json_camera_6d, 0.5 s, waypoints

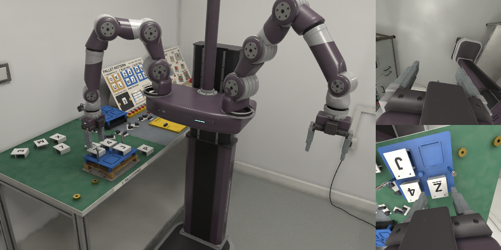R -407 72 1402, -4 90 43, -48 36 -80, 62. L 438 83 1017, -4 90 43, -88 -24 42, 94. Base. Camera 817, 4 -90 -43
{"right": {"position": [-0.407, 0.072, 1.402], "rotation": [0.875, 0.242, -0.419, -0.482, 0.356, -0.800], "gripper": 0.062}, "left": {"position": [0.438, 0.083, 1.017], "rotation": [-0.477, 0.362, -0.801, -0.878, -0.237, 0.416], "gripper": 0.094}, "base": [0.000, 0.000, 0.000]}

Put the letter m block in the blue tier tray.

{"right": {"position": [-0.565, 0.041, 1.482], "rotation": [0.735, 0.461, -0.498, -0.657, 0.301, -0.691], "gripper": 0.062}, "left": {"position": [0.438, 0.082, 1.017], "rotation": [-0.477, 0.361, -0.801, -0.878, -0.237, 0.416], "gripper": 0.094}, "base": [0.000, 0.000, 0.000]}
